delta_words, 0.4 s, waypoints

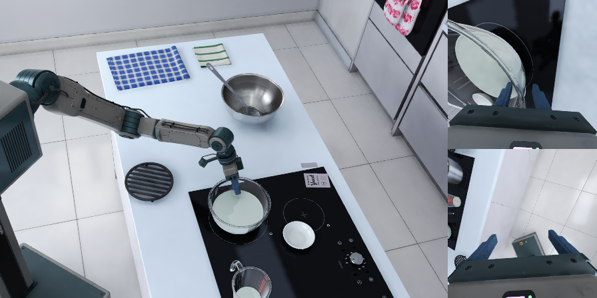R -440 1216 476, 34 94 -2, -71 24 -66, 110. L 172 1517 1170, 34 90 -26, -6 30 95, 42. Camera 1578, 6 75 66, 100 -8 0

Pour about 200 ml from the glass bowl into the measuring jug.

R right 0 L right 6 down 16 near 5 tipaway 0
